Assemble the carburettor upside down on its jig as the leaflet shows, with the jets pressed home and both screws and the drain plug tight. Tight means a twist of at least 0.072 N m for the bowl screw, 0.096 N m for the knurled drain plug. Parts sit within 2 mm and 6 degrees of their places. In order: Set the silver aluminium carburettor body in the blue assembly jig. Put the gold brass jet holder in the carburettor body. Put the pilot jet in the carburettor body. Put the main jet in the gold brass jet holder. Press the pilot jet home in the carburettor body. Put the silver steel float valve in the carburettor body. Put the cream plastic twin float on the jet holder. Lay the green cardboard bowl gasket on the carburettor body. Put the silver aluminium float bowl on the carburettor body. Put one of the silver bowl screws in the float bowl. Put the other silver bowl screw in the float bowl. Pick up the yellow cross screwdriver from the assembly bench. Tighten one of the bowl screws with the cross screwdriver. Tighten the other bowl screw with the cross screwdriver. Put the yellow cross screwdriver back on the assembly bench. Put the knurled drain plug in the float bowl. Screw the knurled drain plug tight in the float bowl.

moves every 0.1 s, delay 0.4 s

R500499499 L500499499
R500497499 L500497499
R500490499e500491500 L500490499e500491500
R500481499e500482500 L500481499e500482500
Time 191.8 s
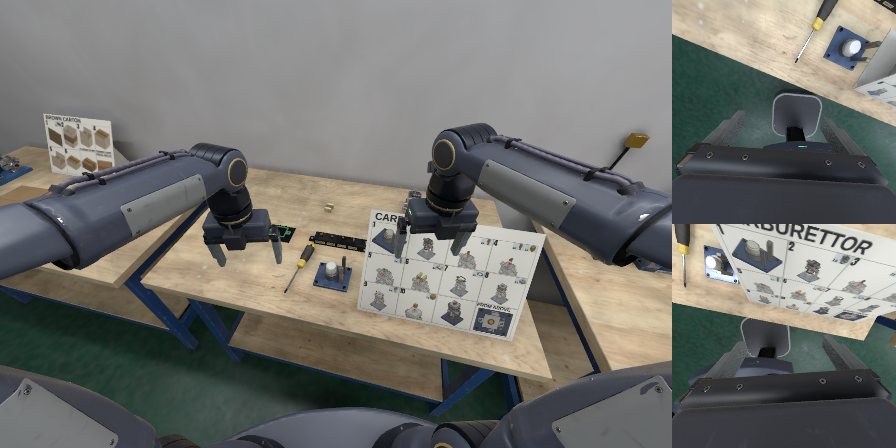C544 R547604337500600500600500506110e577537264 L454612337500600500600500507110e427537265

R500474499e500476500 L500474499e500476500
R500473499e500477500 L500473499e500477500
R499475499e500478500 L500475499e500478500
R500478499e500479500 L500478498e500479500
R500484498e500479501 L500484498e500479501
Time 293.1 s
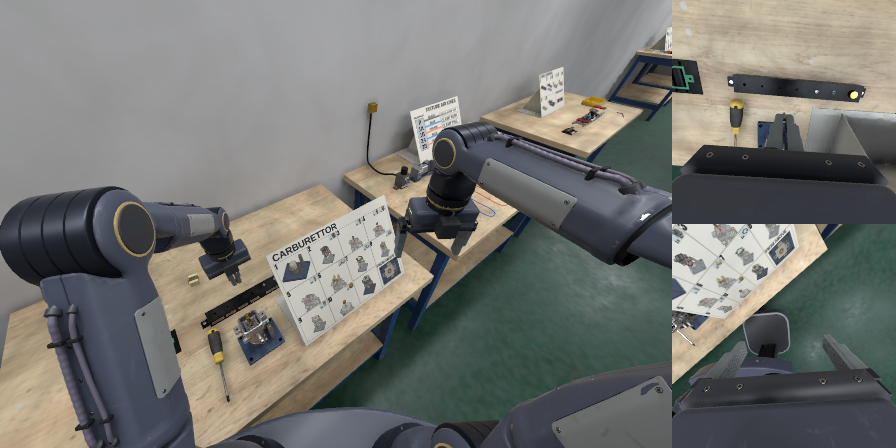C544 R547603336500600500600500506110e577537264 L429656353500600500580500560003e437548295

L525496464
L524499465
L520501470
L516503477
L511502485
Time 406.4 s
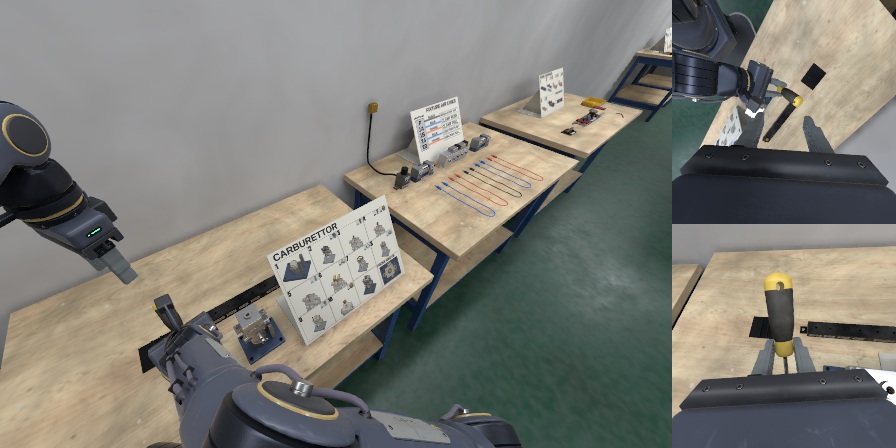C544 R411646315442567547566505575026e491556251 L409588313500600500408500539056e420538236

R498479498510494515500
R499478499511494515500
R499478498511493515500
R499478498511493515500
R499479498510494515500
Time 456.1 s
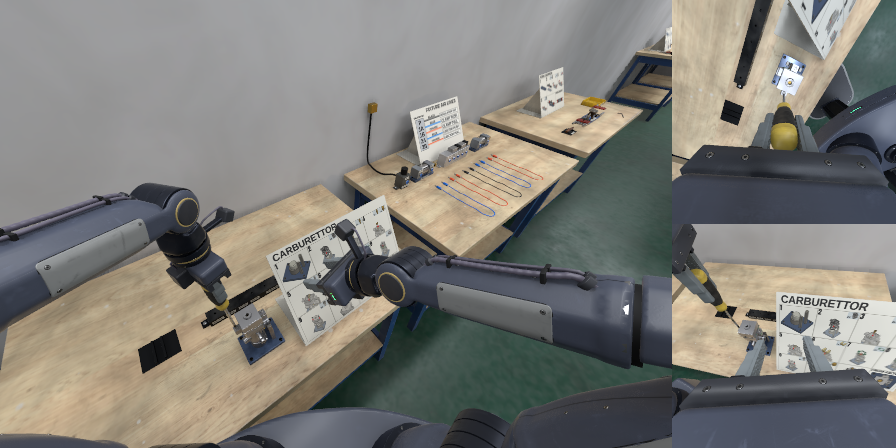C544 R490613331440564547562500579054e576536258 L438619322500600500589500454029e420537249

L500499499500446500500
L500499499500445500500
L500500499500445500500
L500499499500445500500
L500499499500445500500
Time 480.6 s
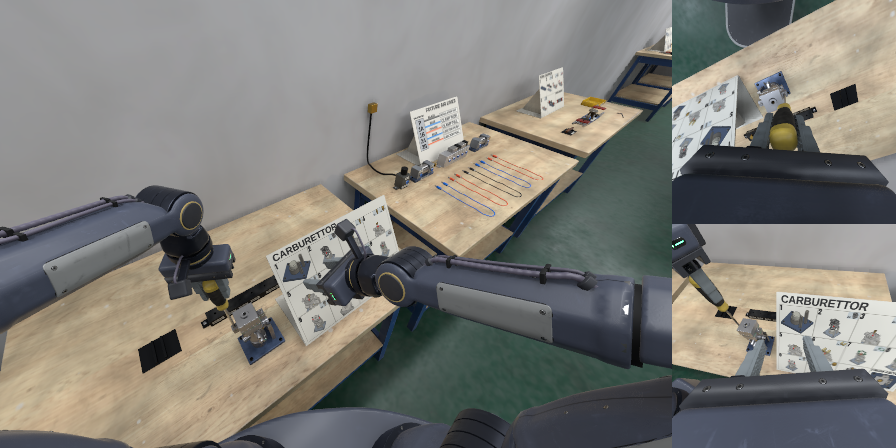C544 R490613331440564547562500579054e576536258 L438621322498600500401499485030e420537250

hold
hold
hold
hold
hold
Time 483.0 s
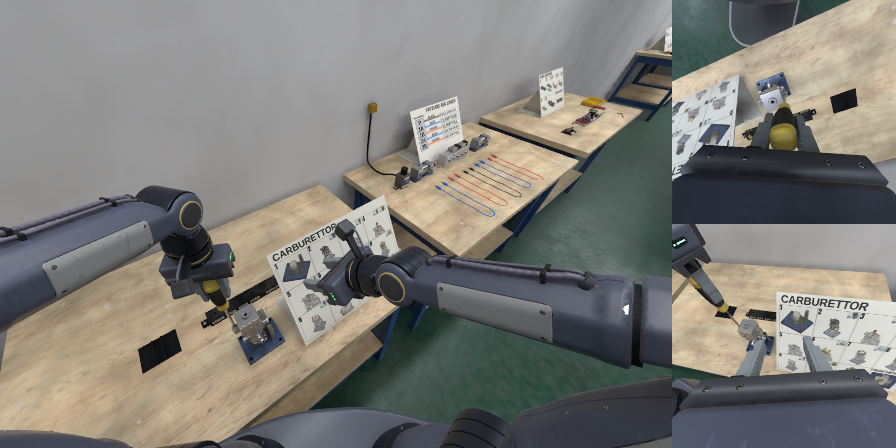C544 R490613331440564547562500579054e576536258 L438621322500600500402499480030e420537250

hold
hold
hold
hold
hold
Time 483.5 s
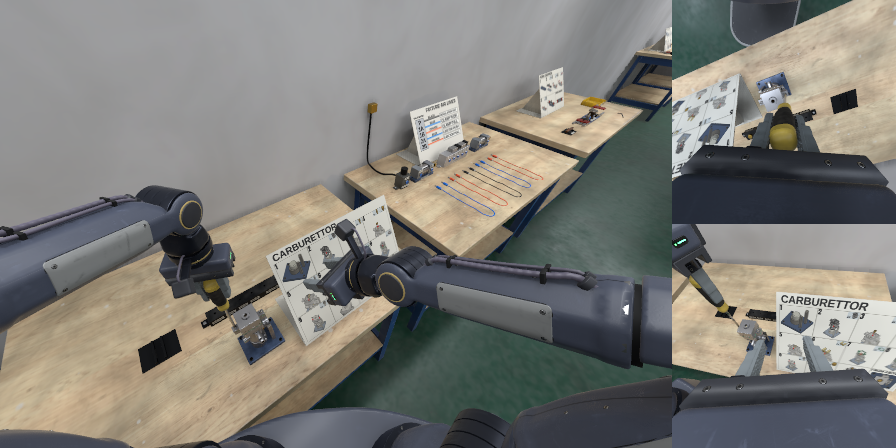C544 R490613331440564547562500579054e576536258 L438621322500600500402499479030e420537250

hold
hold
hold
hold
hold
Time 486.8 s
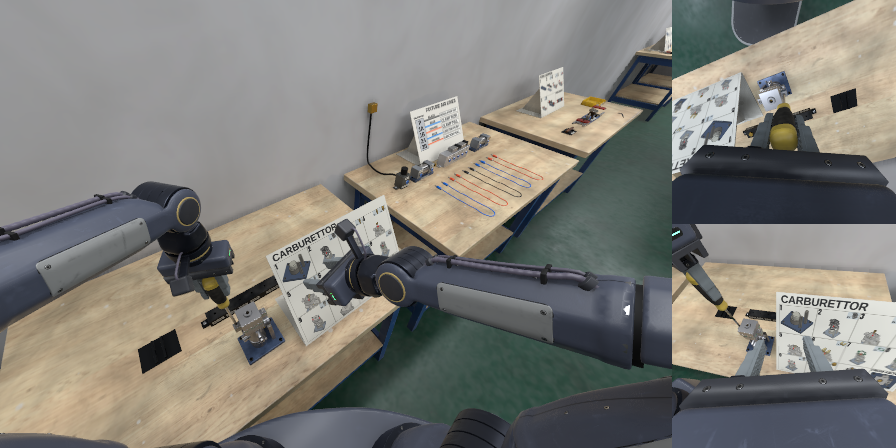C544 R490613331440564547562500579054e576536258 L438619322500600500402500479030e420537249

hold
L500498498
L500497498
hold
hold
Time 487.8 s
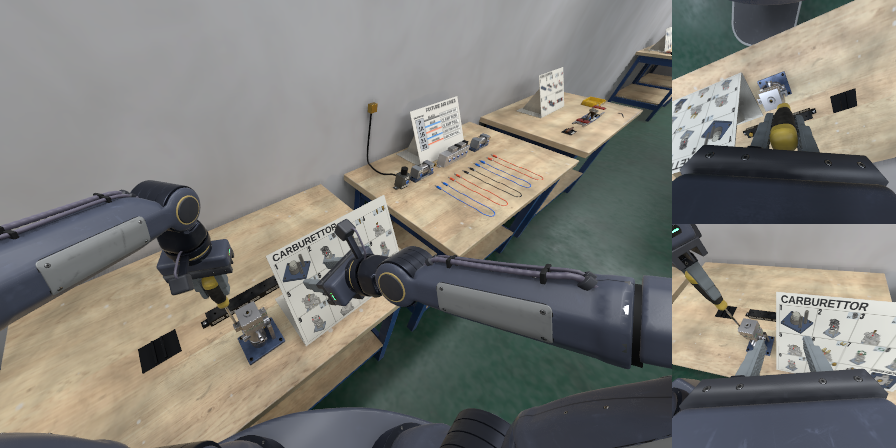C544 R490613331440564547562500579054e576536258 L438618322500600500402500479030e420537249

hold
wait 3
L500493499500492500500
L501487499500484500500
L502484500500480500500
L504486501500479500500
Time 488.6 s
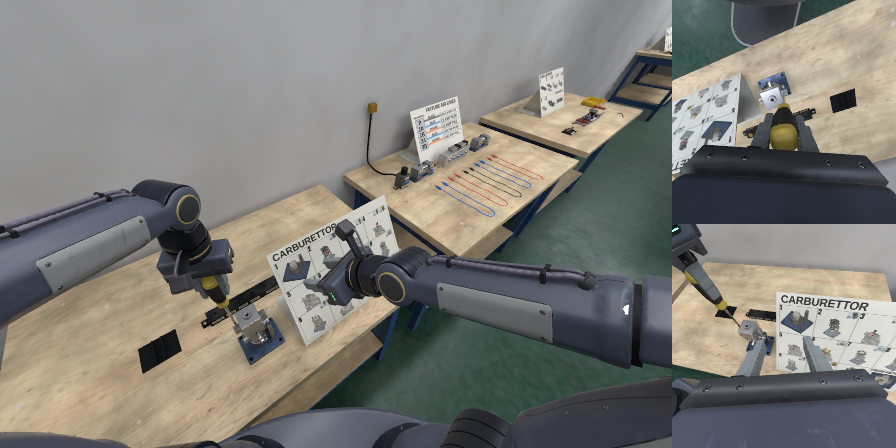C544 R490613331440564547562500579054e576536258 L438618322500600500402500479030e420537249

L508490505501479500500
L513495509500480500500
L517498512500480500500
L519500513500480500500
L518499512500479500500
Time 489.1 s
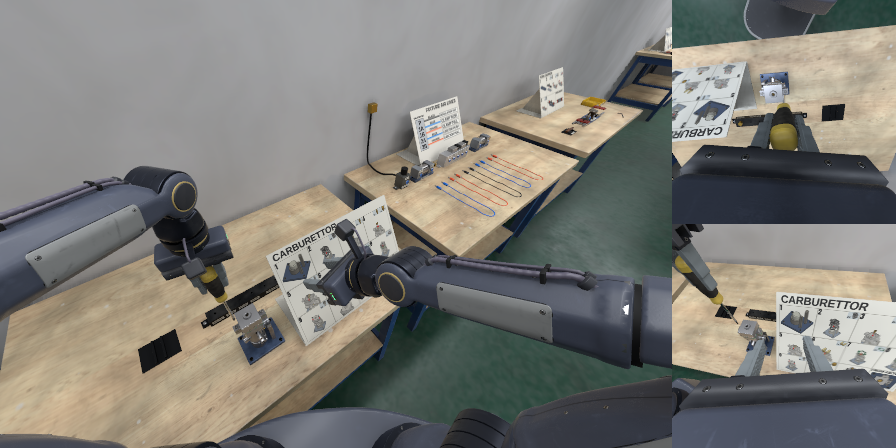C544 R490613331440564547562500579054e576536258 L439612322500600499413500451030e420537249

L517499511500479500500
L514499509501480500500
L511501506501480500500
L506504503500479500500
L503509501500479500500
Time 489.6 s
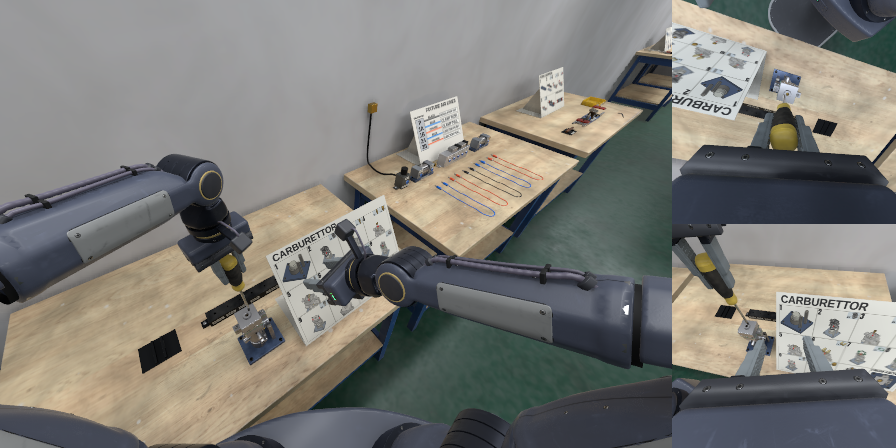C544 R490613331440564547562500579054e576536258 L448612329500600499436500423030e420537257

L501512500500480500500
L500512498500478500500
L500508498500467500500
L500502498500454500500
L501499499501447500500
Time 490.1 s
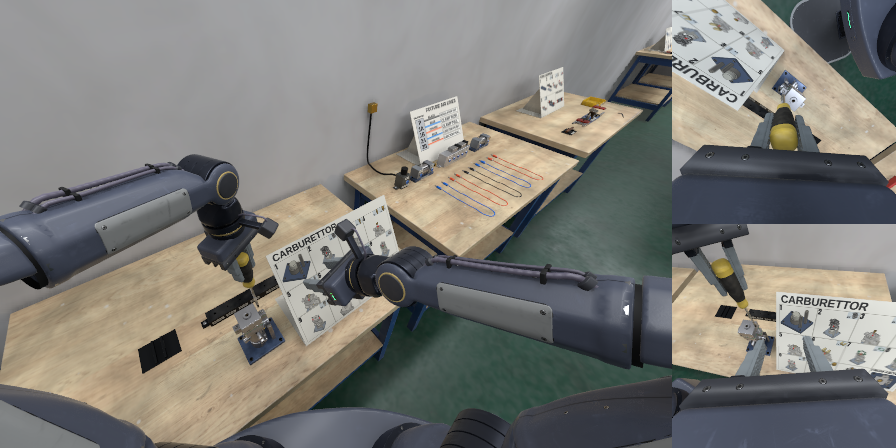C544 R490613331440564547562500579054e576536258 L451614332500600500468500405030e422538262

L501499499500446500500
L501499499500447500500
L500499499500446500500
L500499499500446500500
L500499499500445500500
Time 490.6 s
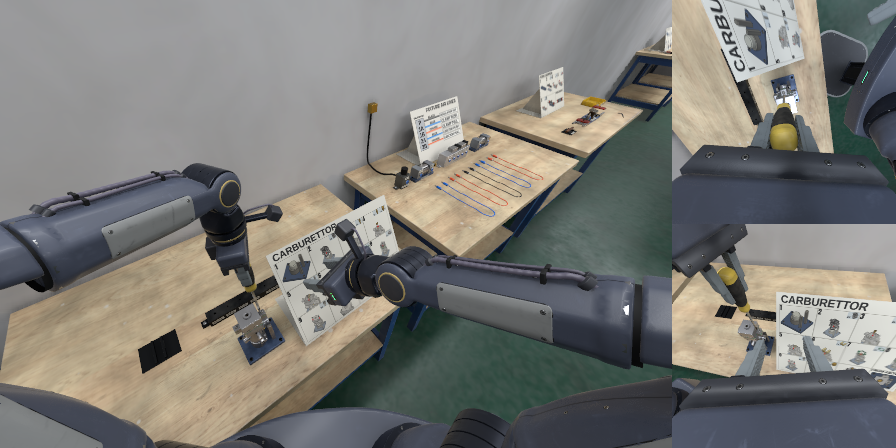C544 R490613331440564547562500579054e576536258 L452617332500600500538500408030e423537262

L500499499500445500500
L500499499500447500500
L500499499500445500500
L500499499500445500500
L500499498500445500500
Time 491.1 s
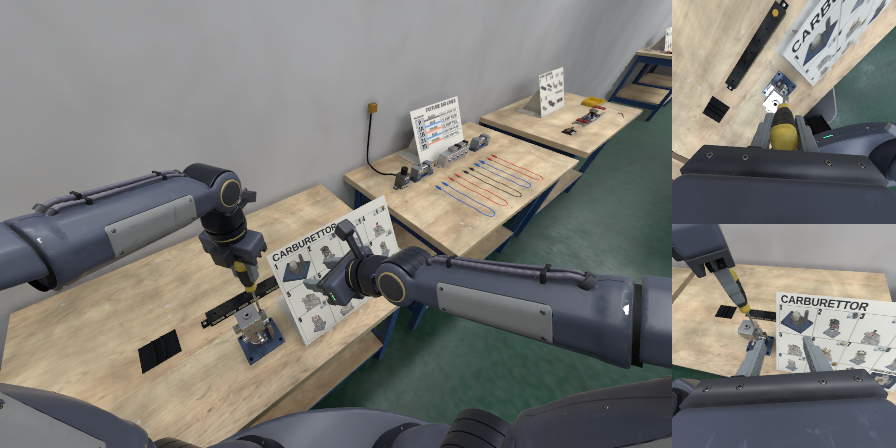C544 R490613331440564547562500579054e576536258 L452617332500600500598500478030e424537262

L500499498500446500500
L501499498500446500500
L500499499500446500500
L500499499501445500500
L500499499501445500500
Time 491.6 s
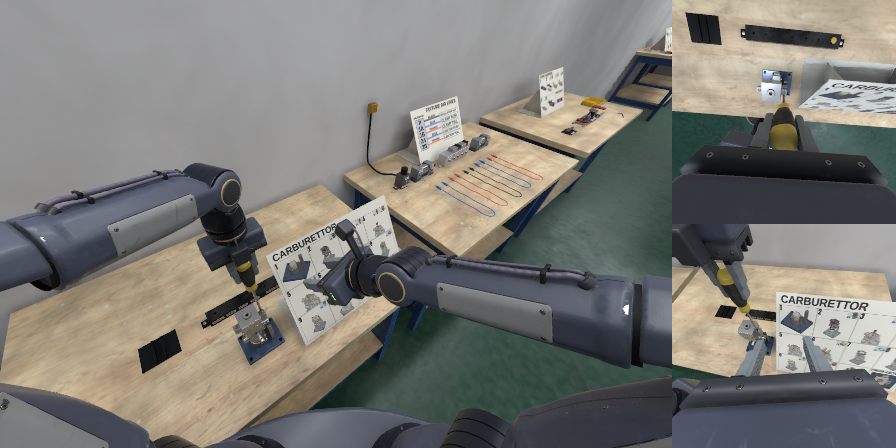C544 R490613331440564547562500579054e576536258 L451617332500600500573500568030e425537262

L500499498500445500500
L500499499500446500500
L500499499500445500500
L500499499500450500500
L501499499500468500500
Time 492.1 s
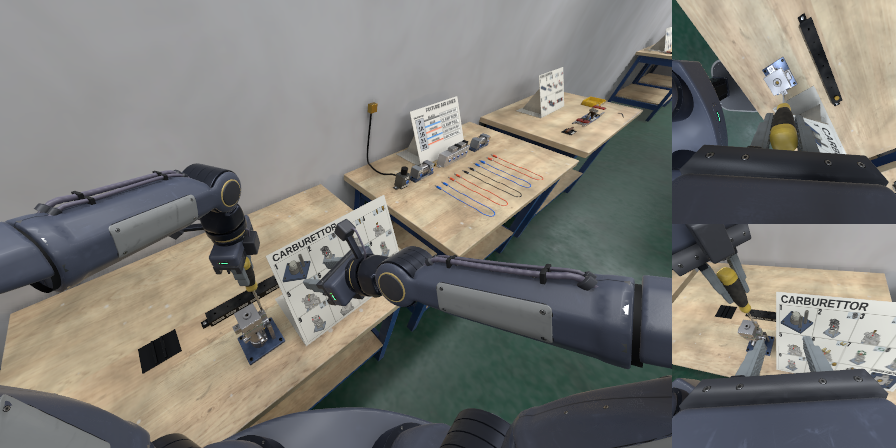C544 R490613331440564547562500579054e576536258 L451617332500600500487500599030e426536261

L500499499500487500500
hold
hold
hold
hold
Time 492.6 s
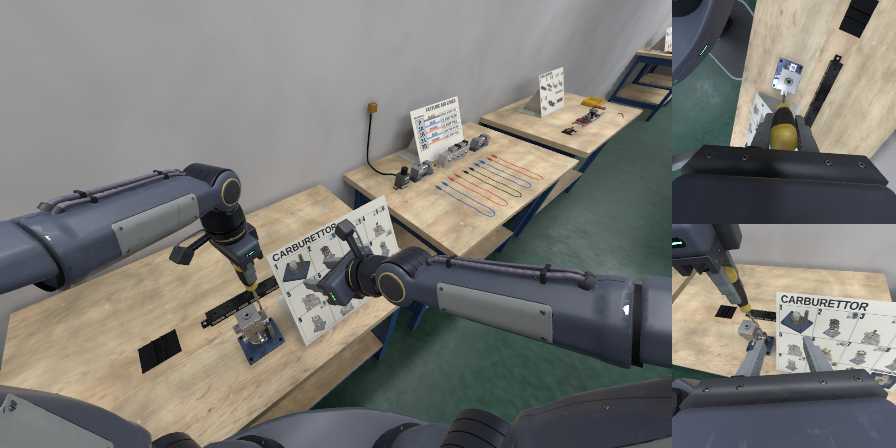C544 R490613331440564547562500579054e576536258 L451617332500600500421500562030e428536261

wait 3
L500500498
hold
L500500499
hold
hold
L501500499
L500502499
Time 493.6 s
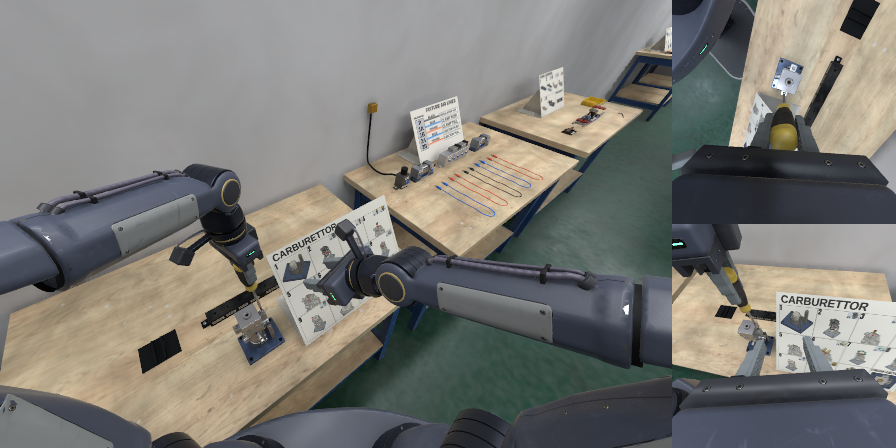C544 R490613331440564547562500579054e576536258 L451618332500600500421500562030e427536261

L500503498
L500503498
L500502498
L500502499
L500503499
L500503499500502500500
L500503499500516500500
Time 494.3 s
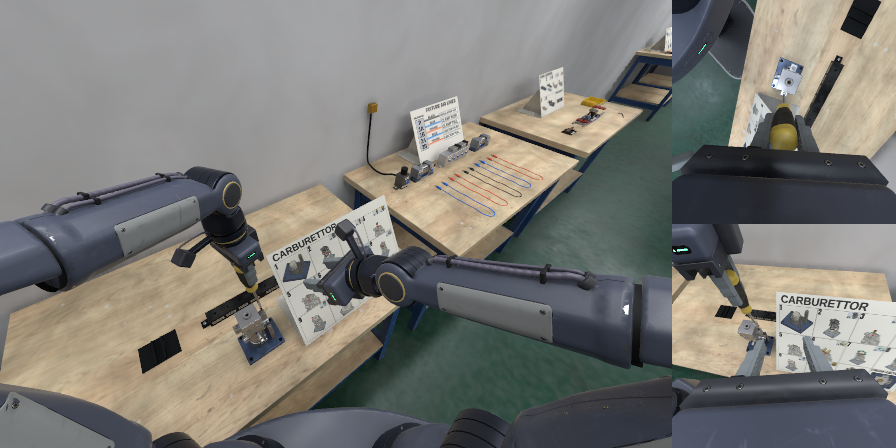C544 R490613331440564547562500579054e576536258 L451619332500600500421500562030e428536261

L500503499500531500500
L500503499500539501500
L500503498500541500500
L500503498500541500500
L499502498500542500500
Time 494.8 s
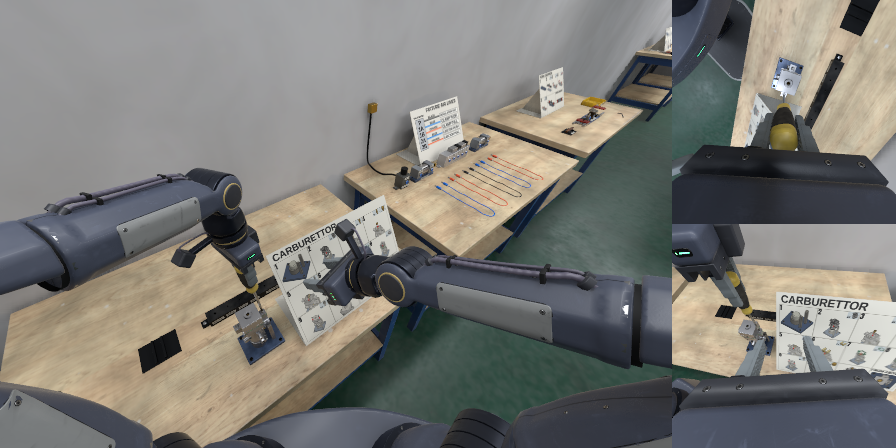C544 R490613331440564547562500579054e576536258 L451620332500600500426500568030e428536262

L500502498500541500500
L499502498499542500500
L500502498499541500500
L500502498499541500500
L500502498500541500500
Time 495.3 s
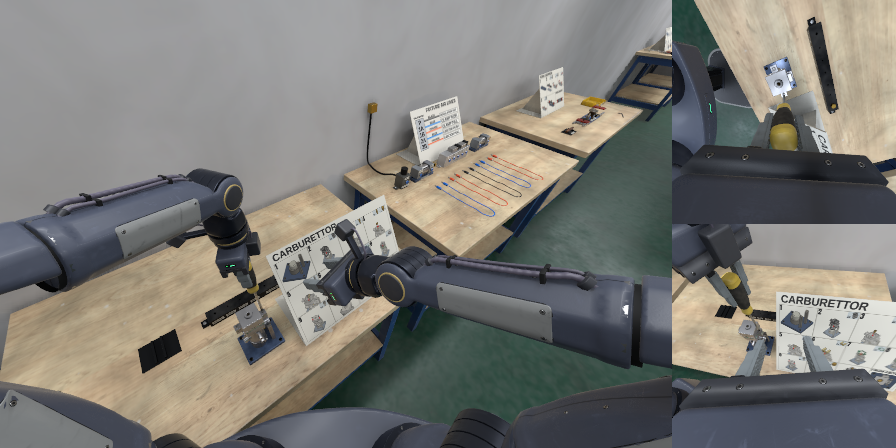C544 R490613331440564547562500579054e576536258 L451620332500600501488499599030e426536262

L500502498499539500500
L500502498499526500500
hold
hold
hold
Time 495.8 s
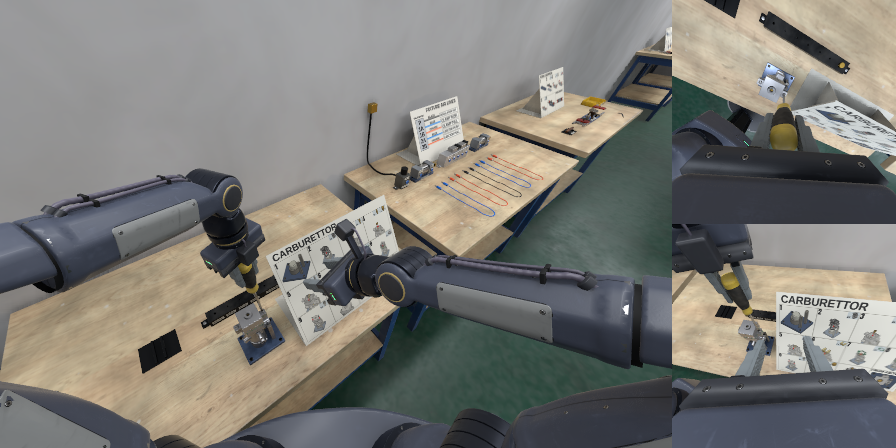C544 R490613331440564547562500579054e576536258 L451620332500600501557499582030e425537262

hold
hold
hold
hold
hold
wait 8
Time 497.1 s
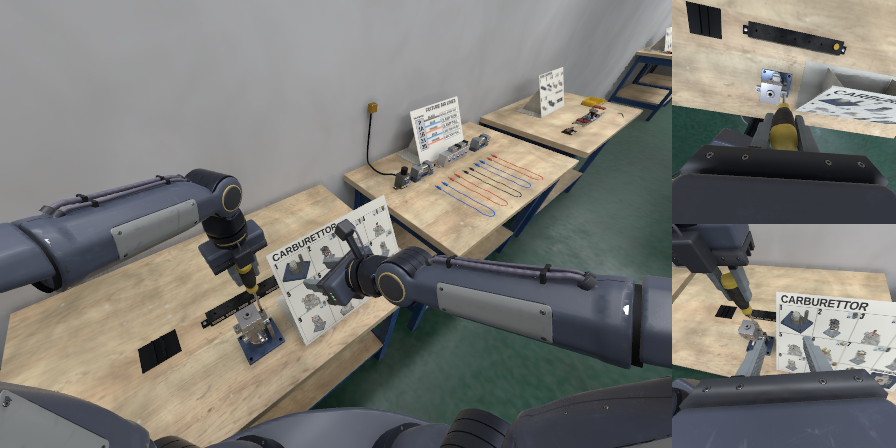C544 R490613331440564547562500579054e576536258 L451620332500600501574499567030e425537262

hold
hold
hold
hold
hold
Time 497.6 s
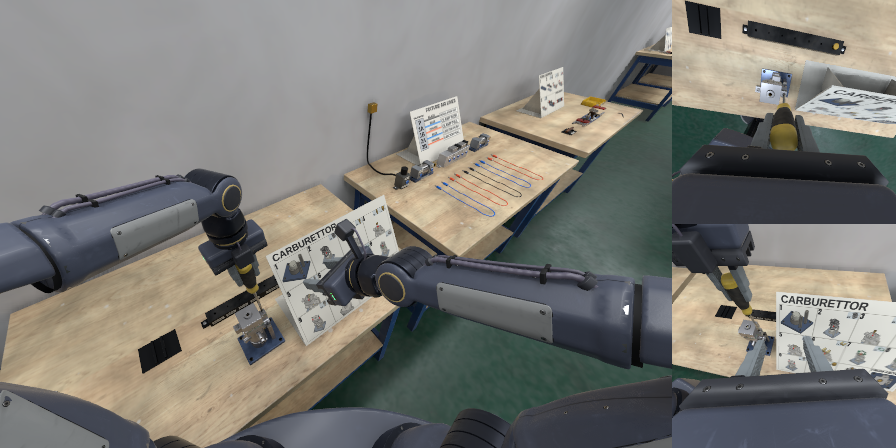C544 R490613331440564547562500579054e576536258 L451620332500600501574499567030e425537262

hold
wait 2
L500502497499522500500
L500502497499544500500
L500502498499554500500
L500502498499555500500
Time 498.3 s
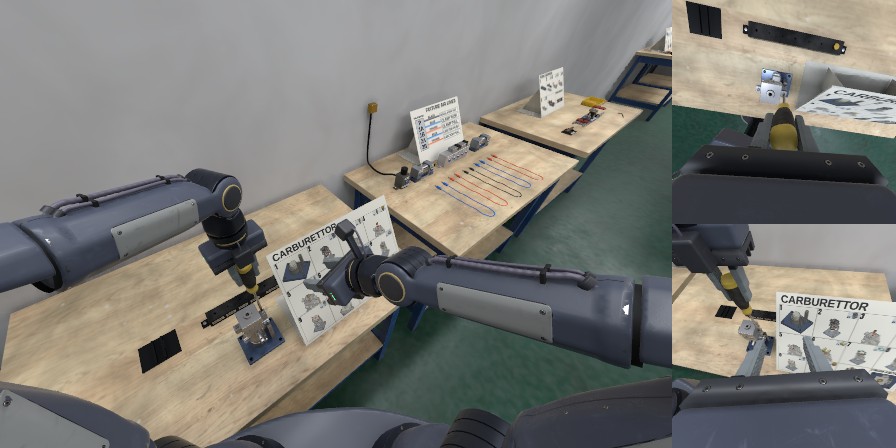C544 R490613331440564547562500579054e576536258 L451620332500600501574499567030e425537262

L500502498499555501500
L500503497499557501500
L500503497499557501500
L500502498499556500500
L499503498499555500500
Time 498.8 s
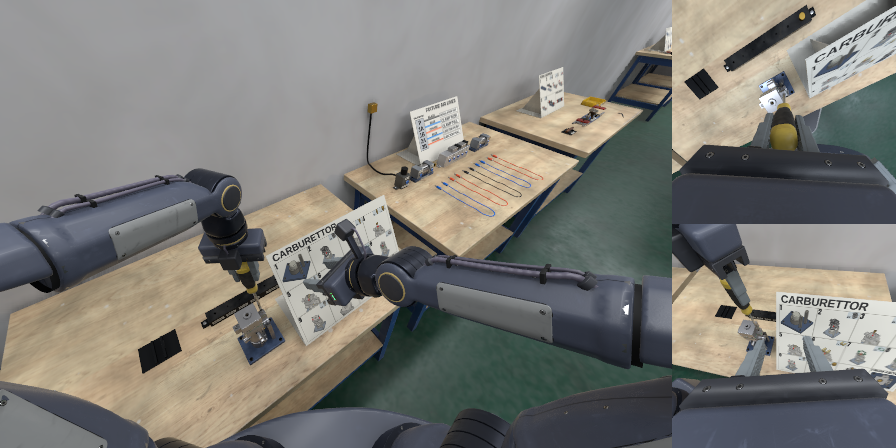C544 R490613331440564547562500579054e576536258 L451620332500600501600500497030e424537262

L499503498499555501500
L499503498500556501500
L499502498500556501500
L499502498500555501500
L499503498500556501500
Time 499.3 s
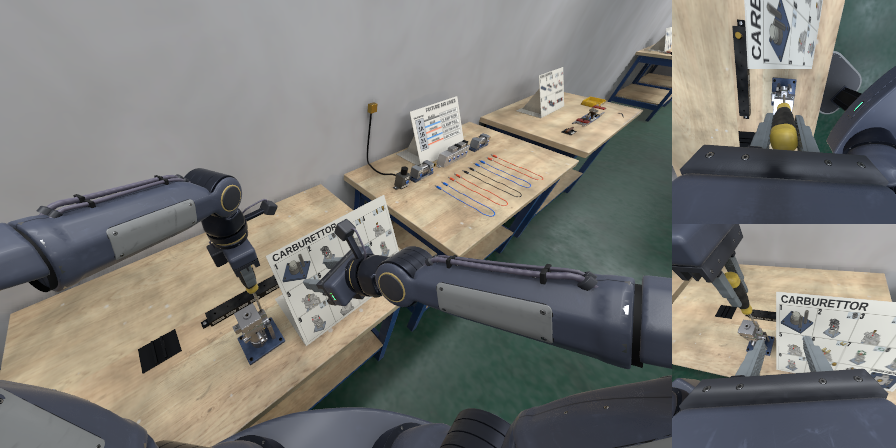C544 R490613331440564547562500579054e576536258 L451620332501600500552500415030e422538263

L499503498500557501500
L499503498500557501500
L499503498500556501500
L499503499500556501500
L499503499500555501500
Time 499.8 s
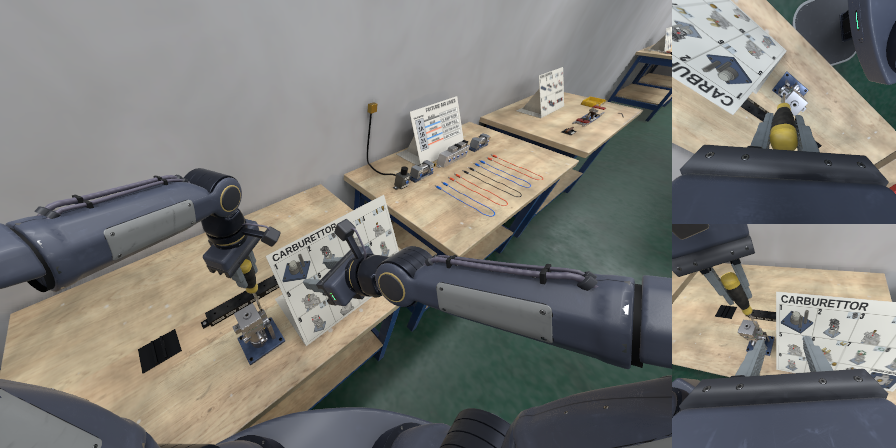C544 R490613331440564547562500579054e576536258 L451620332501600500458501409030e421538263

L499503499500552501500
L499503498500535501500
hold
hold
hold
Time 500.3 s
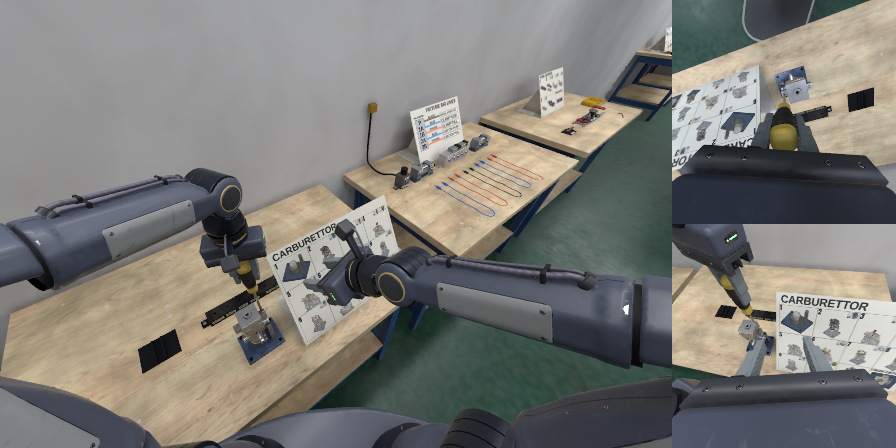C544 R490613331440564547562500579054e576536258 L452620332501600500401501484030e419539264

hold
hold
hold
hold
hold
hold
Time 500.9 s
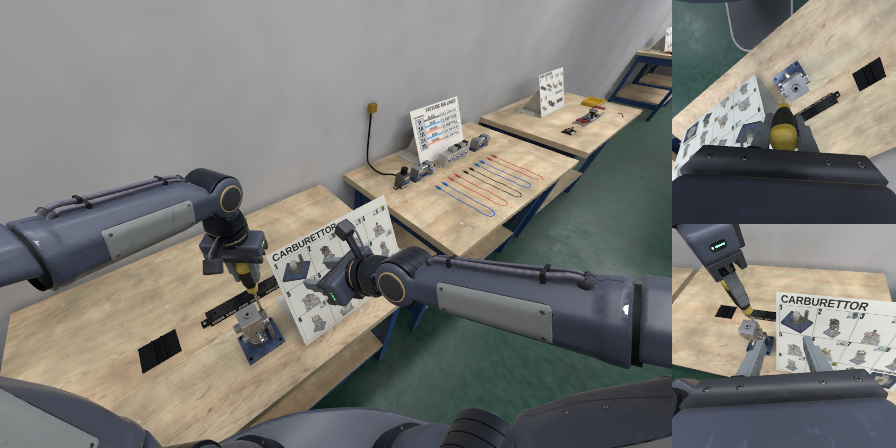C544 R490613331440564547562500579054e576536258 L452620332501600500400501505030e419539264

hold
hold
hold
hold
hold
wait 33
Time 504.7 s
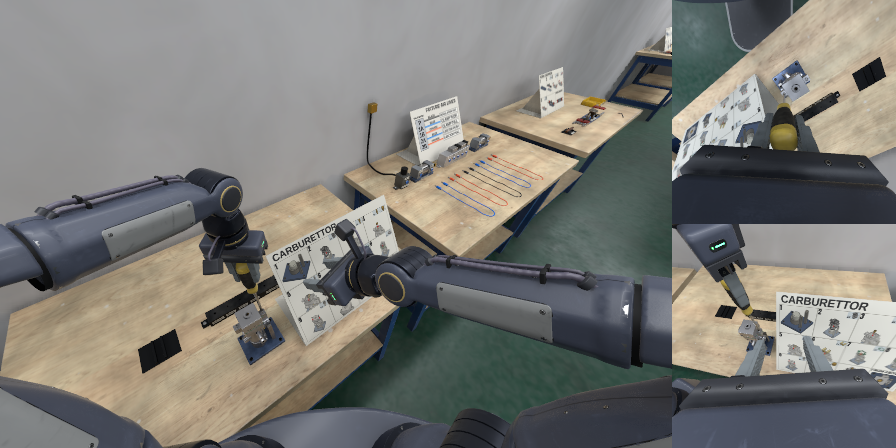C544 R490613331440564547562500579054e576536258 L452620332501600500400501505030e419539264

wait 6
L499500499
L499498499
L499496499
L500495499500497500500
L500496499500479500500
L500498499500458500500
L500498499501447501500
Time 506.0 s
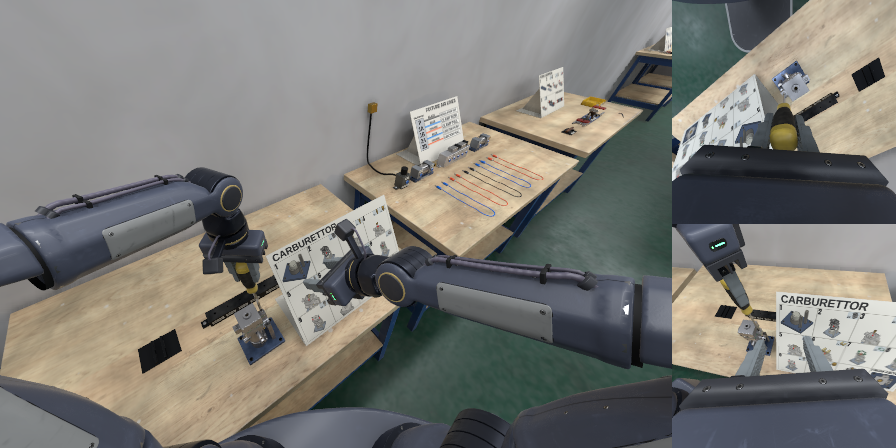C544 R490613331440564547562500579054e576536258 L451620332500600499400500505029e419539264

L501499499500446501500
L501499498500445500500
L500499499500445500500
L500498499501444500500
L501499499500446500500
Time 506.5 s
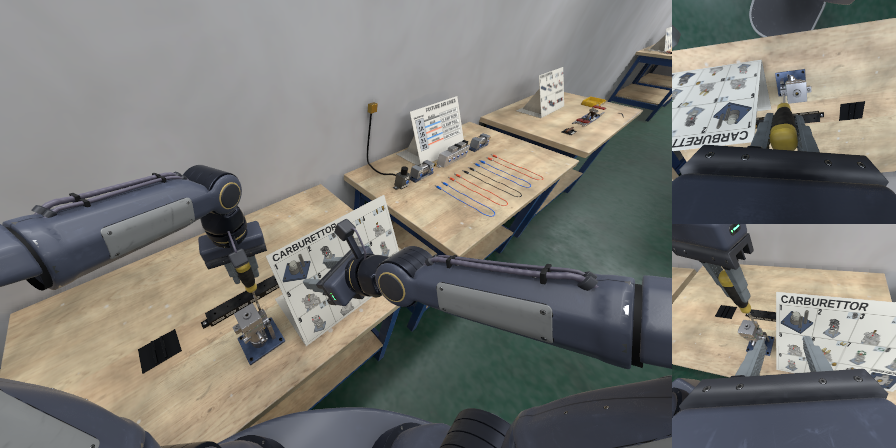C544 R490613331440564547562500579054e576536258 L451618332500600500414500449030e420539264

L500500498500444500500
L500500499500445500500
L500499499500444500500
L501499499500445500500
L501499498500444500500
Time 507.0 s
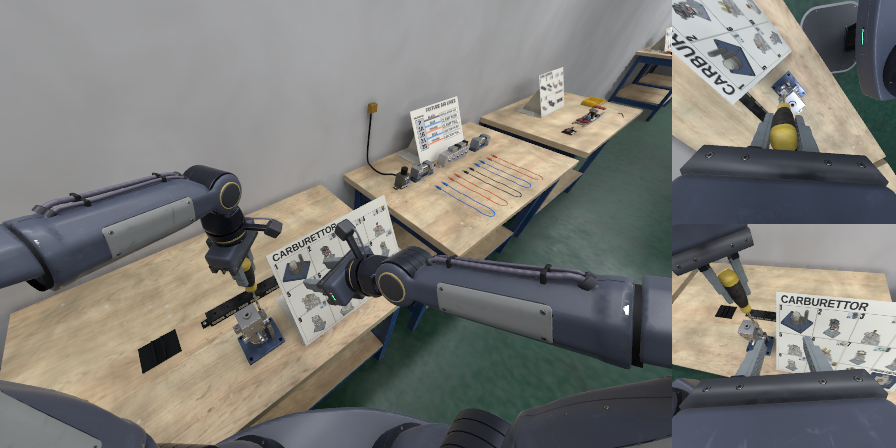C544 R490613331440564547562500579054e576536258 L451618332500600500494500400030e421538263

L501499498500444500500
L500499499500446500500
L500499499500445500500
L500499499500444500500
L500499498500445500500
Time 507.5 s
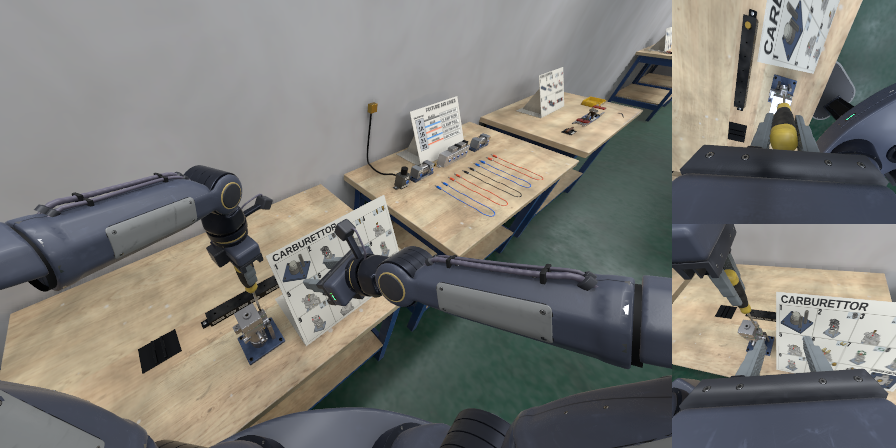C544 R490613331440564547562500579054e576536258 L451618332500600500580500440030e423537262

L500499498500444500500
L500500498500444500500
L500499499501445500500
L500499499501444500500
L500499499500445500500
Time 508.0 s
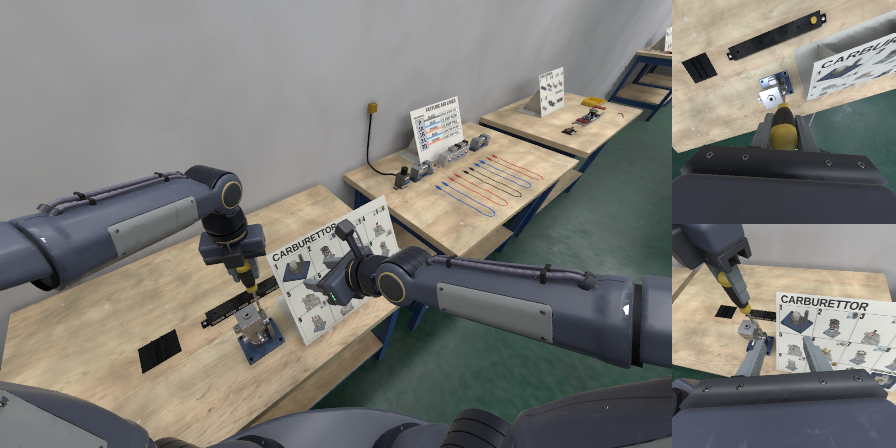C544 R490613331440564547562500579054e576536258 L451618332500600500594500533030e424537262

L500499499500448500500
L500499499500467500500
L500499499500486500500
hold
hold
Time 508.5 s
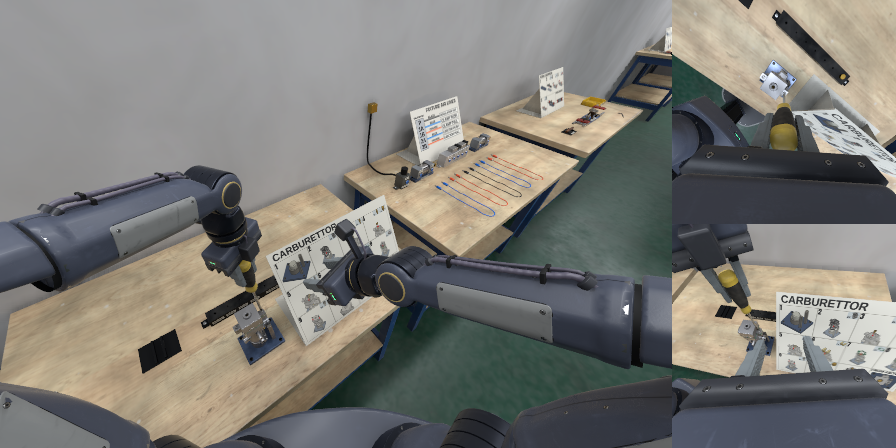C544 R490613331440564547562500579054e576536258 L451618332500600500525500597030e425537262

hold
L501500499
L500501499
L500502499
L500503499
L500504498
L500503498500504500500
